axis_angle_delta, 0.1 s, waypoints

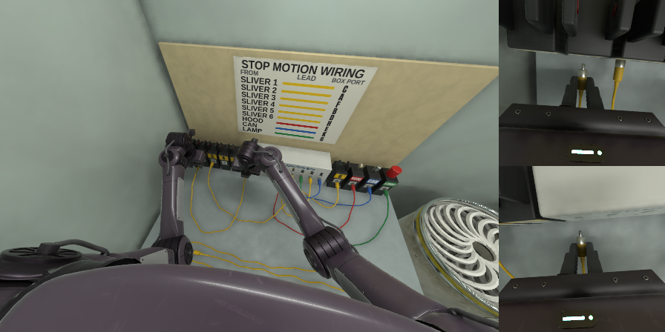R 551 103 71, 26 10 -96, -1 -99 -11, 13. L 562 332 67, 26 -1 -97, -2 -100 0, 13. Base. Head 10 52. Camera 132 16 680, 60 11 -79, 17 -98 0

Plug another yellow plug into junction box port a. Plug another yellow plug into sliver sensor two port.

right position: 0.3 0.0 0.0; rotation: 0.27 -0.95 0.17 0.3; gripper: 0.0
left position: 0.1 0.0 0.0; rotation: 0.07 -0.70 0.71 1.0; gripper: 0.0
base: 0.0 0.0 0.0
head: -0.3 0.1
